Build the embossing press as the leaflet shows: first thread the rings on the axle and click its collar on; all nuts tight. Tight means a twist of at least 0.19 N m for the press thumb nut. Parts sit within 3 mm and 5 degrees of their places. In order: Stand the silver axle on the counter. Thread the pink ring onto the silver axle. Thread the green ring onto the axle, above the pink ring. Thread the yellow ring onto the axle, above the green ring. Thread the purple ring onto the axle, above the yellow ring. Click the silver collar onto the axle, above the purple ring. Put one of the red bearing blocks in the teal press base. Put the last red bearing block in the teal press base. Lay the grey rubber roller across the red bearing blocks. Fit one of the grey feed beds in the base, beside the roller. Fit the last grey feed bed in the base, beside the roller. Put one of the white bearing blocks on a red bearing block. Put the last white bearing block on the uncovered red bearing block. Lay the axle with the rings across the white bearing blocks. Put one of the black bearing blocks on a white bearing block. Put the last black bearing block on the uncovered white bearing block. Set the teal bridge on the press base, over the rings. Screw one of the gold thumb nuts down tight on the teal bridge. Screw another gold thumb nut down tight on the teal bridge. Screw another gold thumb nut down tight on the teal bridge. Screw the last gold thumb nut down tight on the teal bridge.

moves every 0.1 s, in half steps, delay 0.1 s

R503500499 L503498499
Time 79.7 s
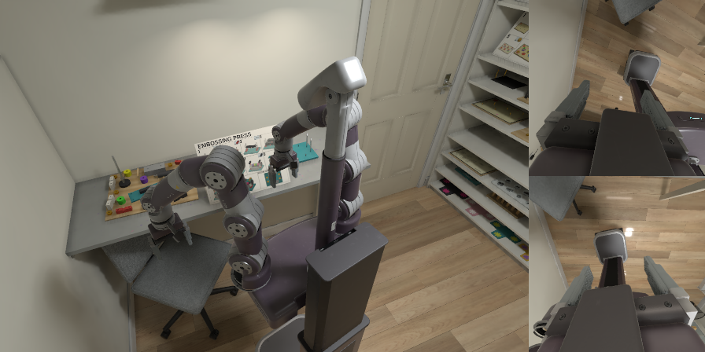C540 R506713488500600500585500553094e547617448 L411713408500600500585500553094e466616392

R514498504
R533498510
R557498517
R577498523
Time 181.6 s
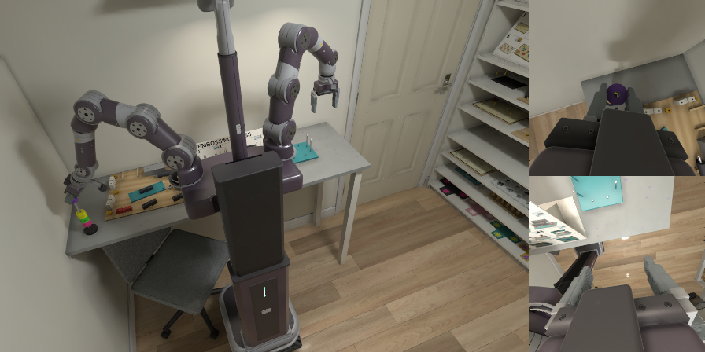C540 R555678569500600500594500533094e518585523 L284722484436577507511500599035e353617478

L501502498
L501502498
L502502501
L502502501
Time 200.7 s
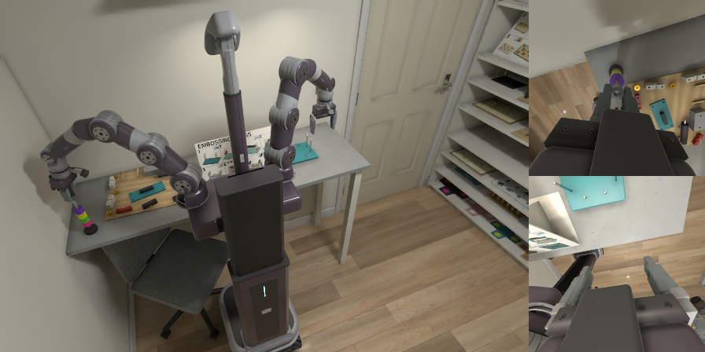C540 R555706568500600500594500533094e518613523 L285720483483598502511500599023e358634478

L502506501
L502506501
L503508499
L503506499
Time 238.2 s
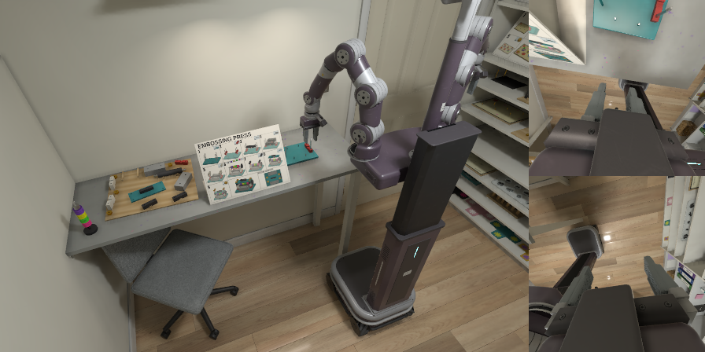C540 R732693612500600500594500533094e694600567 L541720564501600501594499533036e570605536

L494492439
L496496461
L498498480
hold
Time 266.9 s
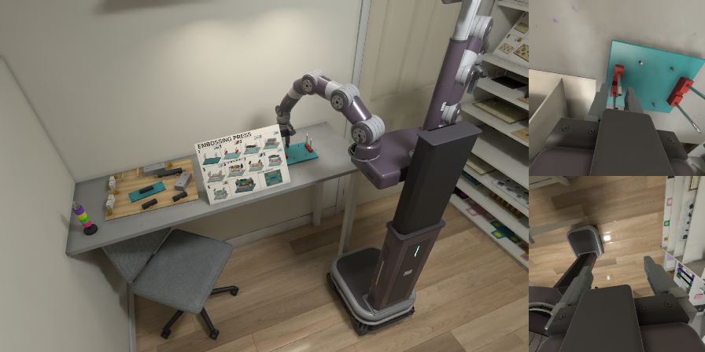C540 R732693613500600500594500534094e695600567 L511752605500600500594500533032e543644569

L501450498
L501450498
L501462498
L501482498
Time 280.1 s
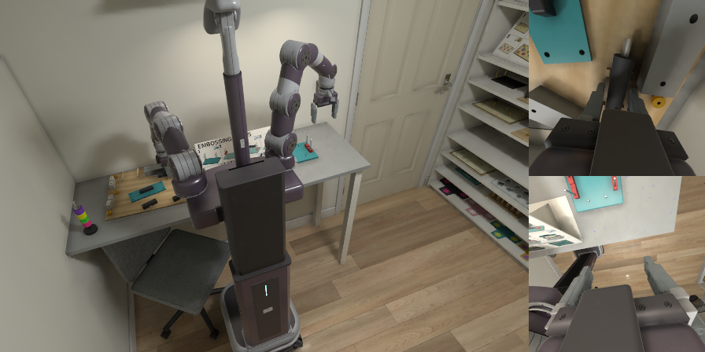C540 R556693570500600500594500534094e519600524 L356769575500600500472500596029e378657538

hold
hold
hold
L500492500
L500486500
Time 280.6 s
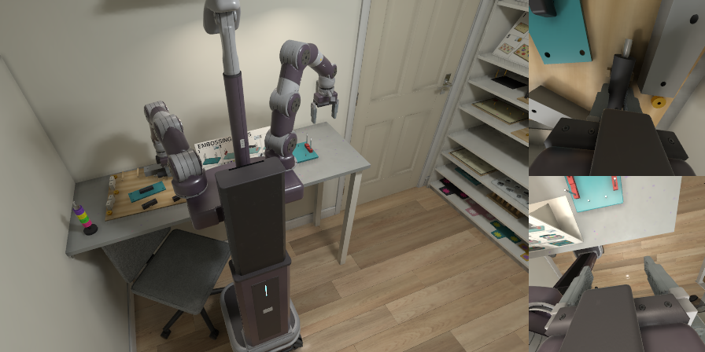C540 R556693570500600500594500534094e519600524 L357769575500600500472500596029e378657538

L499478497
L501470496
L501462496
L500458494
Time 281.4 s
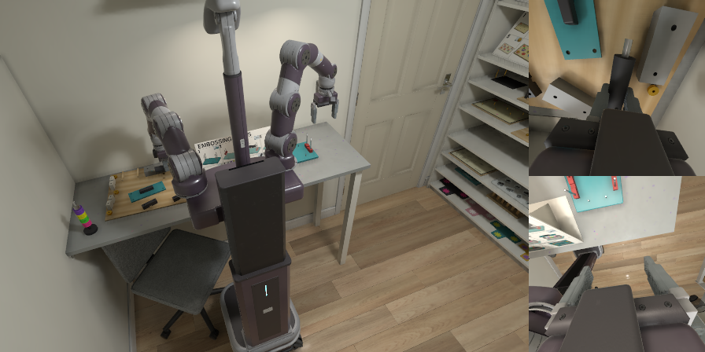C540 R556693570500600500594500534094e519600524 L356755571500600501471499596029e379642532

L501442439
L504444436498498499500
L507446435
L508450433498498499500
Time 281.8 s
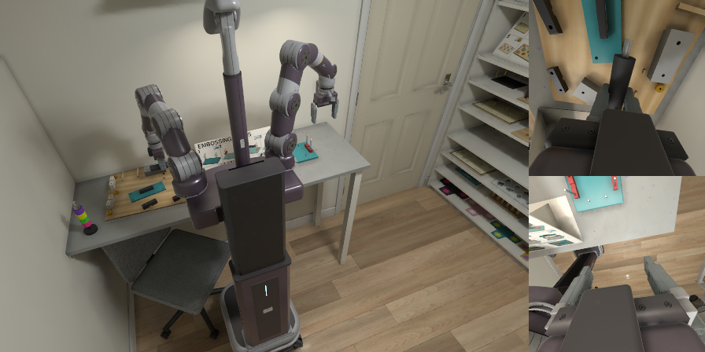C540 R556693570500600500594500534094e519600524 L357743558500600502470499595029e381629522

L510454432498498499500
L516458427
L518462426498498499500
L518464426
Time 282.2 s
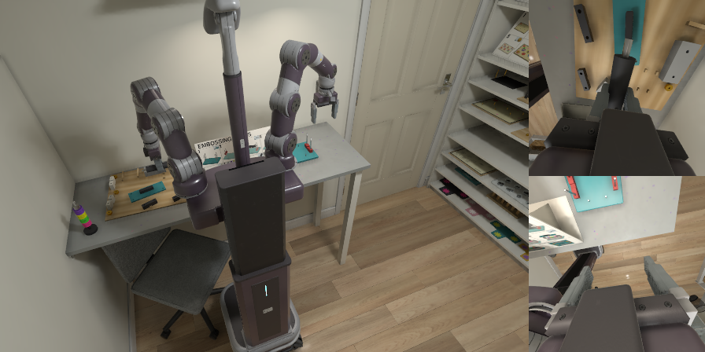C540 R556693570500600500594500534094e519600524 L360734544500600501469499595029e385618510

L519466424
L519466424
L519466424498498499500
L519466424
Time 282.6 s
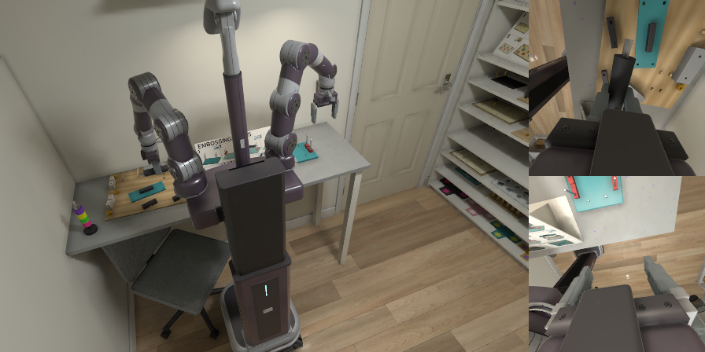C540 R556693570500600500594500534094e519600524 L364727528500600502468499595029e391610498

L519466424
L518468428
L512476445498498499500
L508484465
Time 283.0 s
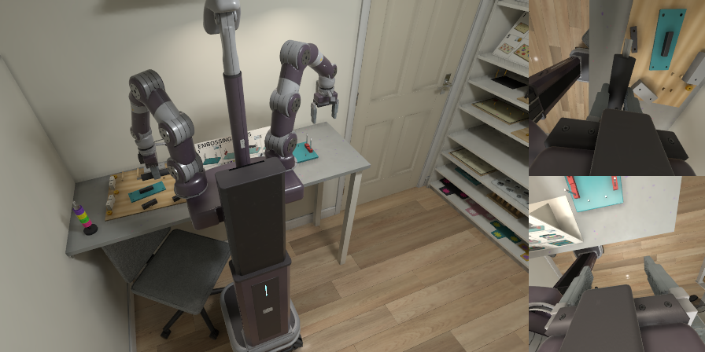C540 R556693570500600500594500534094e519600524 L368720512500600502467498595029e399605487

L503490484
hold
hold
hold
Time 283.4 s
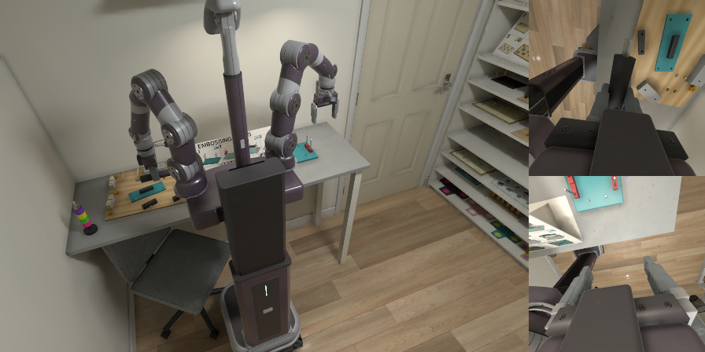C540 R556693570500600500594500534094e519600524 L368719509500600501467499594029e400604485

L501498498
hold
hold
hold
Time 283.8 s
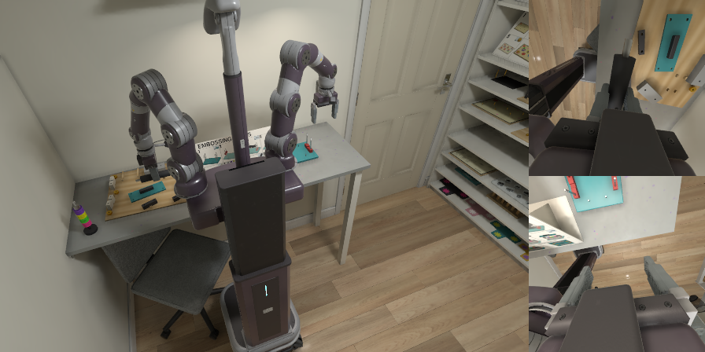C540 R556693570500600500594500534094e519600524 L368719509500600501467499594029e400604485

hold
B500499500
B500495500
B499489500
L504498499 B498482500
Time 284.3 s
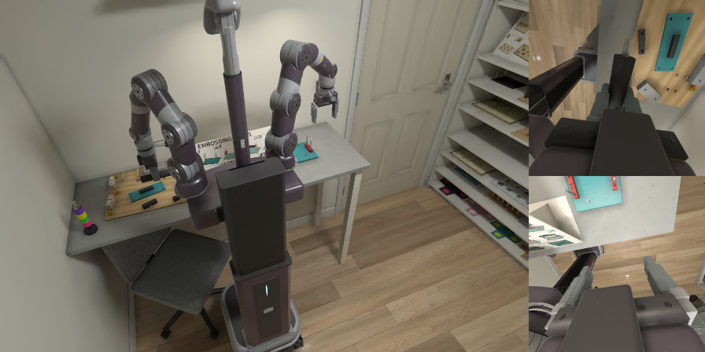C540 R557692570500600500594500534094e521600525 L370719510501600501467500594029e402604486

B497476500
B497471500
B497466499
B496461499
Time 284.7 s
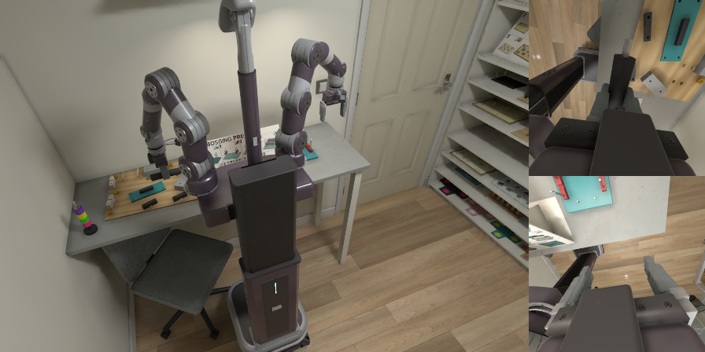C540 R570693573500600500594500534094e533600528 L383719513500600501467499594029e414604489

B495456500
B495451500
B495447500
B494443499
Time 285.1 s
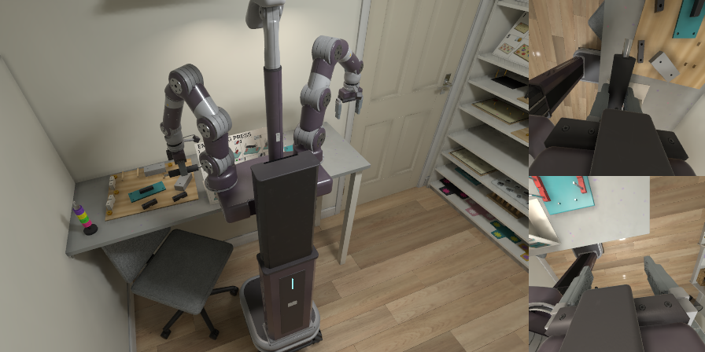C540 R591693578500600500594500534094e554600533 L403719518500600501467499594029e435604494

B493440499
B493437500
B494435500
B493433499
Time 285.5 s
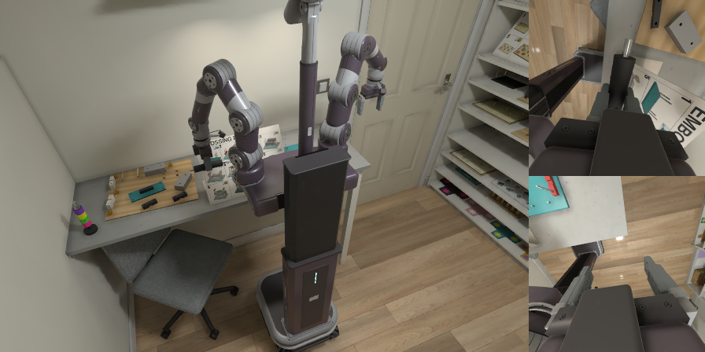C540 R618693585500600500594500534094e581600539 L431719524500600501467499594029e462604501

B493431499
B493430500
B493430500
B493430499
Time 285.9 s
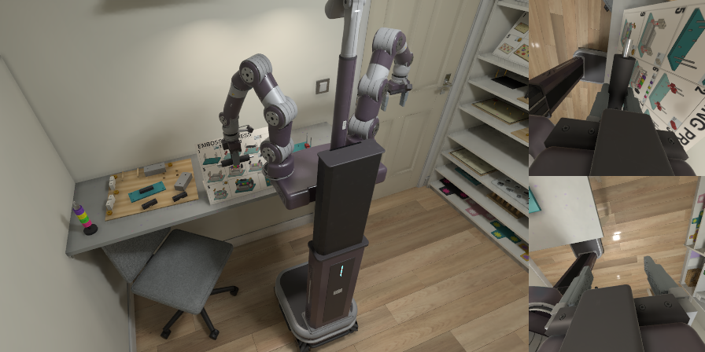C540 R649693592500600500594500534094e611600546 L461719532500600501467499594029e492604508

B493430499
B493431499
B493433499
B493435500
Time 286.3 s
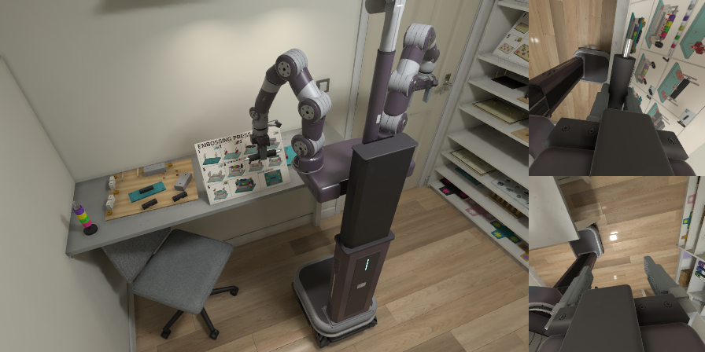C540 R679693599500600500594500533094e641600554 L491719540500600501467499595029e522604516

B493438500
B494440499
B494444499
B495448500
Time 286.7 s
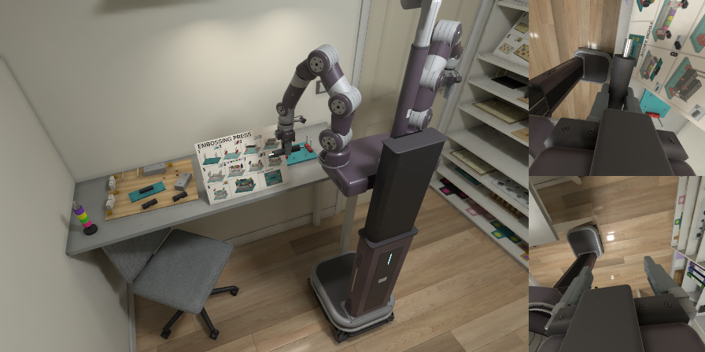C540 R705693605500600500594500533094e667600560 L517719546500600501468499595029e548604522

B495452500
B495457500
B496462500
B497467500
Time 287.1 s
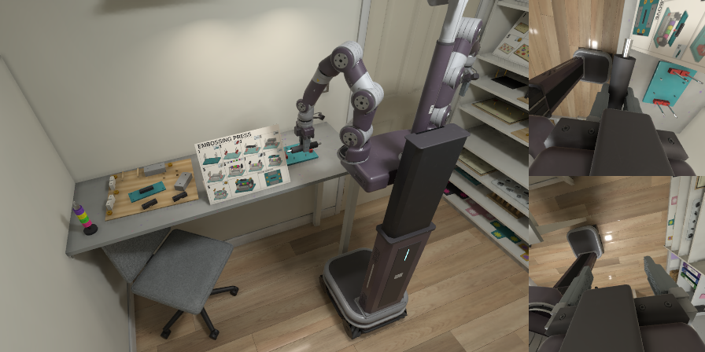C540 R724693610500600500594500533094e686600564 L536719551500600501468499595029e567604527

B497473499
B498478499
B499484500
B499490500
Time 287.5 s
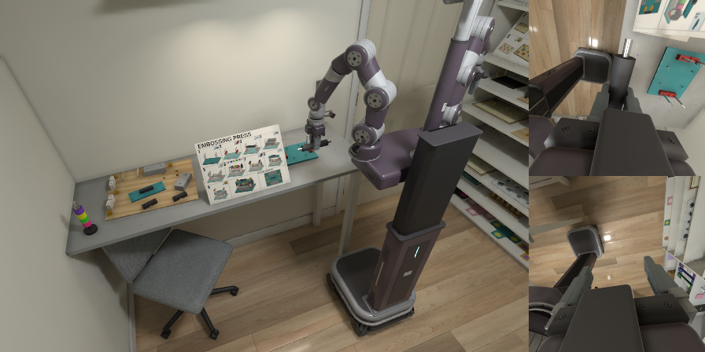C540 R734693612500600500594500533094e696600566 L546719553500600501468499595029e577604529

hold
hold
hold
hold
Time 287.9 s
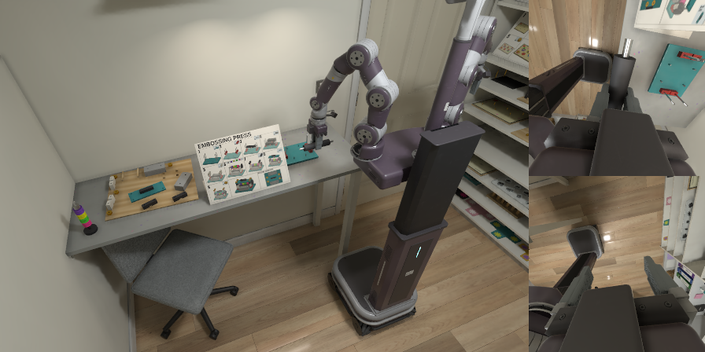C540 R734693612500600500594500533094e697600567 L546719553500600501468499595029e578604529

hold
hold
L497500516
L489506534e479504527
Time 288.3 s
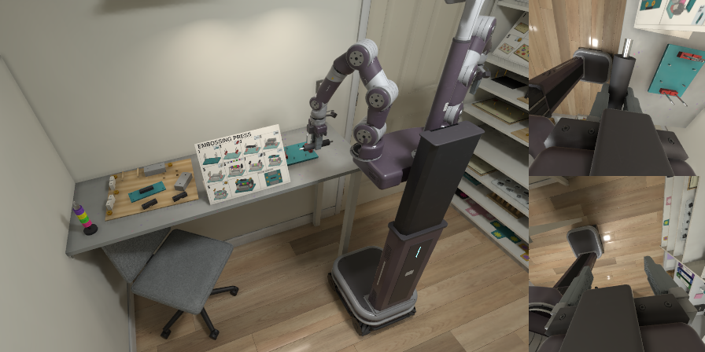C540 R735693612500600500594500533094e697600567 L546719555500600500468500595029e577604530

Re501498503 L482510551e468508540
L478512562
L477512566
L478512569
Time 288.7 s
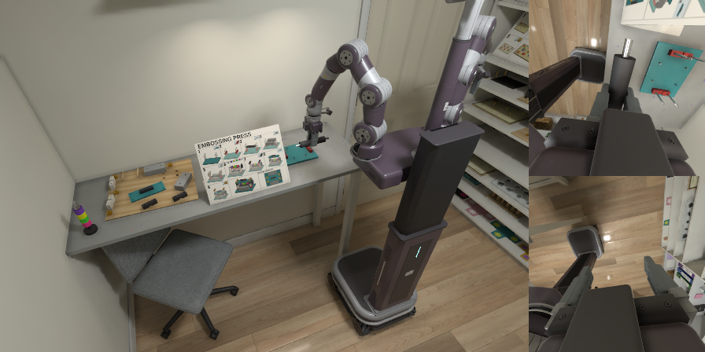C540 R734693612500600500594500533094e697599567 L542722567500600500468500595029e570607540

L480510569
L481510567
L479512567502498501500
L479512567
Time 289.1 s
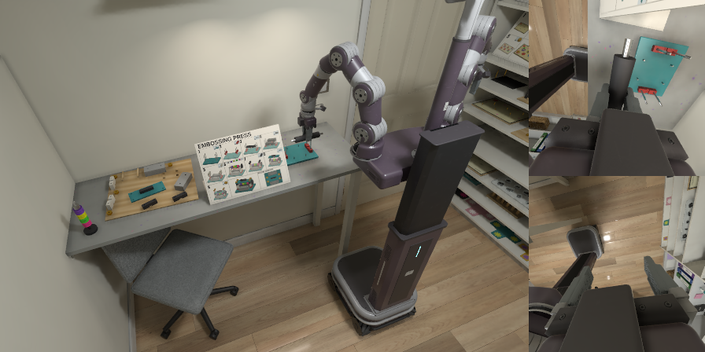C540 R735693612500600500594500533094e697599567 L537725583500600500467500594029e565613550

L479514567
L477520566
L477524564
L479526560
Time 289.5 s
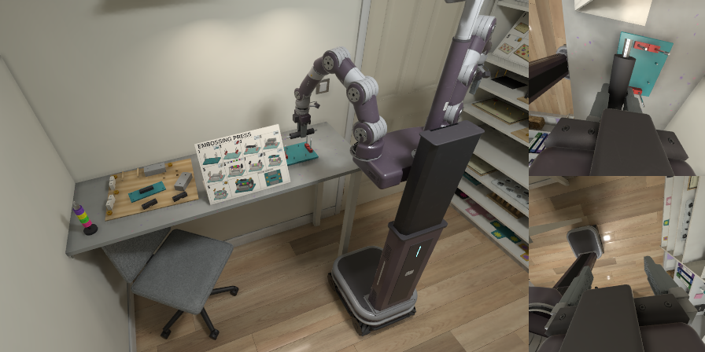C540 R735693612500600500594500533094e697599567 L532730598501600500467501594029e560621560

L481528559
L482530557
L486522544
L491512527
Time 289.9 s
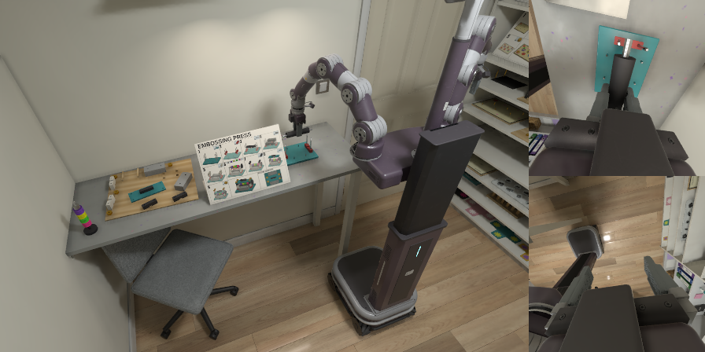C540 R735693612500600500594500533094e697599567 L529737610500600500467500594029e557631569

L497512510
L500516500
L501516498
L498512499
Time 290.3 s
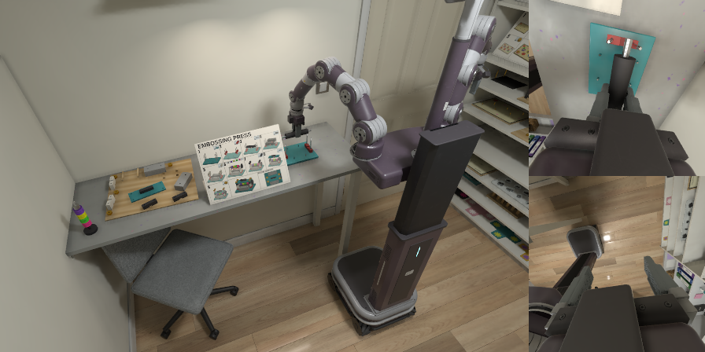C540 R735693612500600500594500533094e697599567 L528740611500600500467500594029e556634571

L499510497
L501508498
L501504498
L501500496
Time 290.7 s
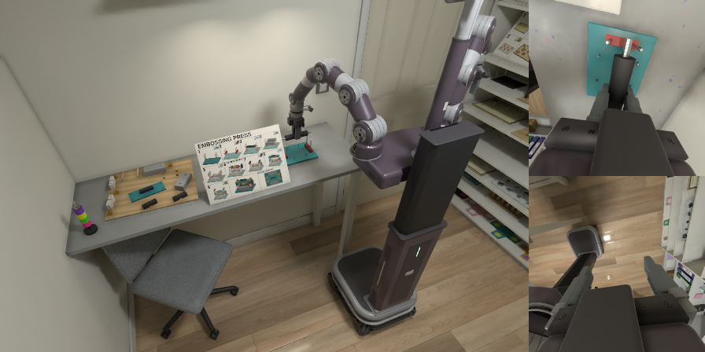C540 R735693612500600500594500533094e697599567 L528743612500600500467500594029e555635571

L501498496
hold
hold
L501500498
L501504496
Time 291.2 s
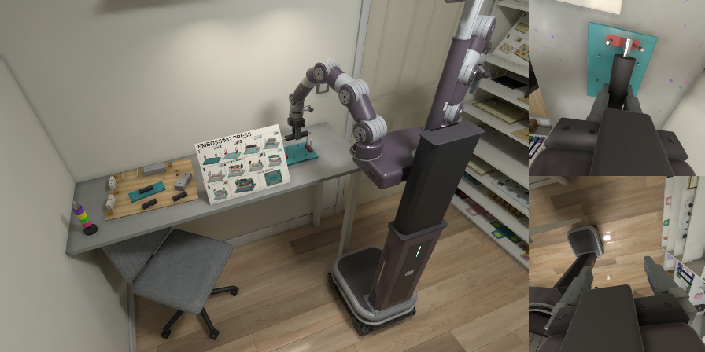C540 R735693612500600500594500533094e697599567 L528743611500600500467500594029e555636572

L501506496
L499506496
L499508496
L501508496
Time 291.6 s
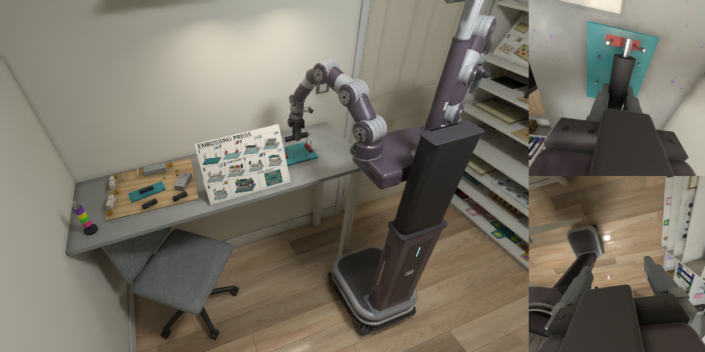C540 R735693612500600500594500533094e697599567 L528745611500600500467500594029e555637572

L501508498
L501508498
L501510498
L501508498
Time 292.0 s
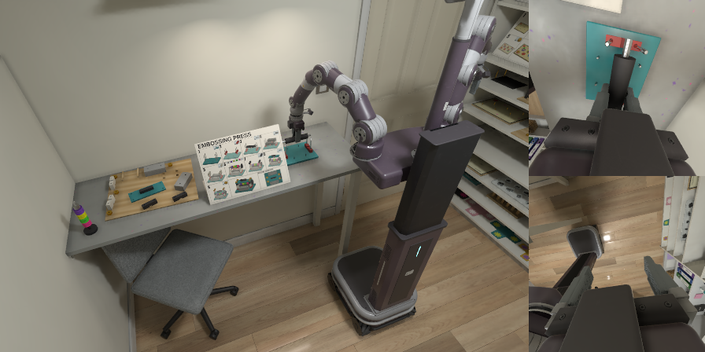C540 R735693612500600500594500533094e697599567 L528748611500600500467500594029e554639573

L501508498
L501508496
L501508496
L499508497
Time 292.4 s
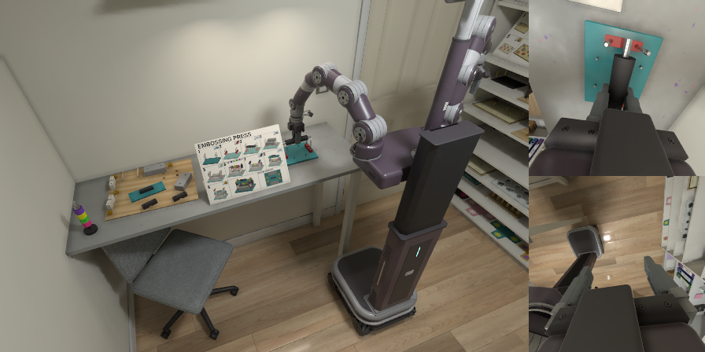C540 R735693612500600500594500533094e697599567 L528750611500600500467500594029e554640573

L499508497
L501506498
L501506498
L501508498
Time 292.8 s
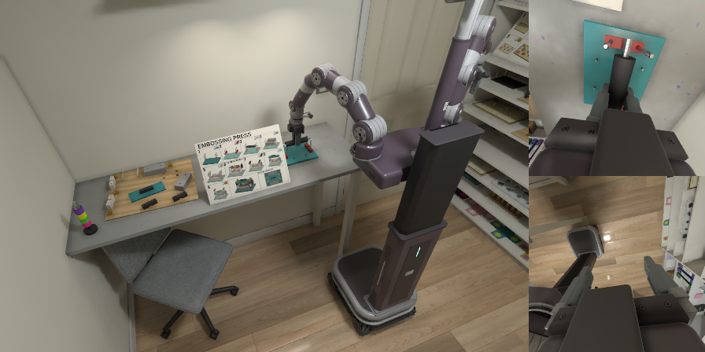C540 R735693612500600500594500533094e697599567 L528753611500600500467500594029e553642574

L501510498
L501508498
L501508498
L501508498
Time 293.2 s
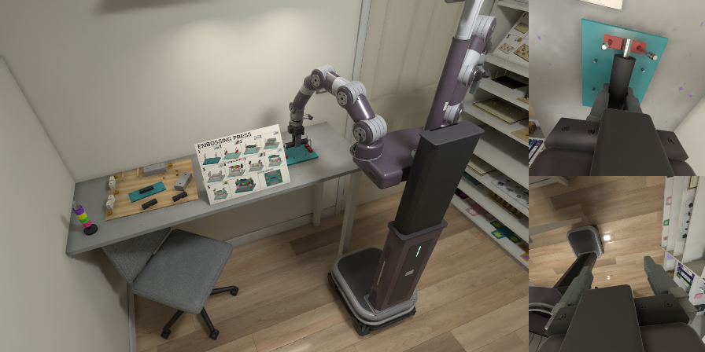C540 R735693612500600500594500533094e697599567 L528755611500600500467500594029e553644575

L501508498
L501508498
L501508498
L501506498
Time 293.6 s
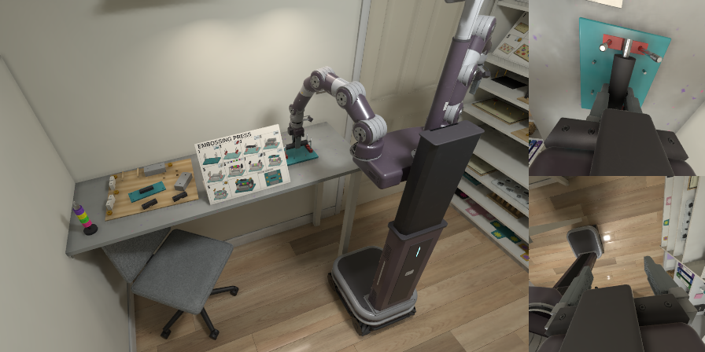C540 R735693612500600500594500533094e697599567 L528758611500600500467500594029e553646575

L501506498
L501508496
L501508496
L501508498
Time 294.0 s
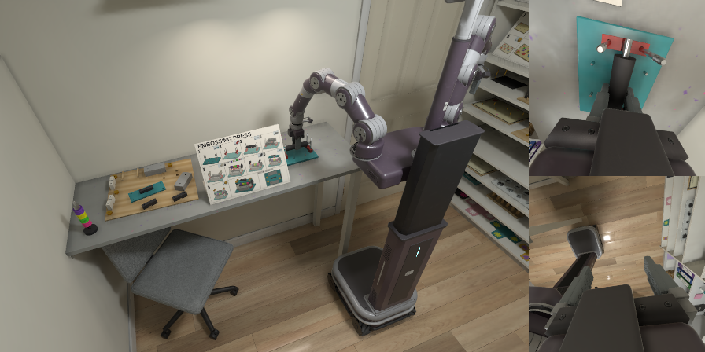C540 R735693612500600500594500533094e697599567 L528760611500600500467500594029e552648576

L501508498
L501506498
L499504497
hold
